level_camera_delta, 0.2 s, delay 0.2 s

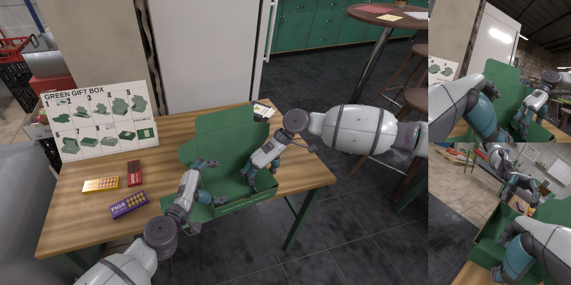R 167 674 528, 0 100 0, -94 0 -34, 57, tips 21 19 153, 29 96 154, 5 96 154. L 4 583 444, 71 50 50, 25 48 -84, 93, tips 21 0 154, 30 -113 155, 6 -115 155. Base. Camera 1505, -1 68 73, 100 1 0

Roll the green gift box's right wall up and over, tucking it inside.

R500501500500500500498t501501500i500500500m501500500 L500502507497520525469t500483500i500514500m500515500 B500500500
